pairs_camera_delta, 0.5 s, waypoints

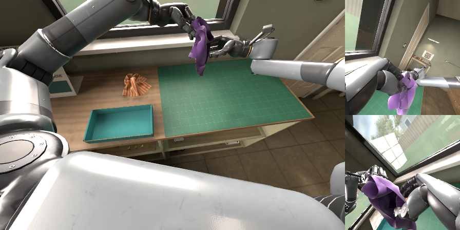R 152 -269 485, -89 45 -6, -43 -78 45, 38, tips 17 19 123, 26 74 125, 6 74 125, -15 74 121. L 79 -298 408, 75 65 17, -57 75 -34, 0, tips 15 -42 124, 24 -54 126, 6 -46 124, -13 -48 121. Base. Head 10 60. Camera 1414, 0 -50 -87

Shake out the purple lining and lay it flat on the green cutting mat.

R: position x=-9 y=+0 z=+2 grip=-17 thumb thumb_x=+0 thumb_y=+8 thumb_z=+0 index index_x=+0 index_y=-10 index_z=+0 middle middle_x=+0 middle_y=-10 middle_z=+0 ring ring_x=+0 ring_y=-8 ring_z=+0 | L: position x=+0 y=+0 z=+0 thumb thumb_x=+3 thumb_y=-17 thumb_z=-7 index index_x=-1 index_y=+13 index_z=-4 middle middle_x=+0 middle_y=+3 middle_z=-2 ring ring_x=+0 ring_y=+0 ring_z=+0 | base forward=+0 left=+0 turn_left=+0.0 | head pan=-0.1 tilt=-0.1
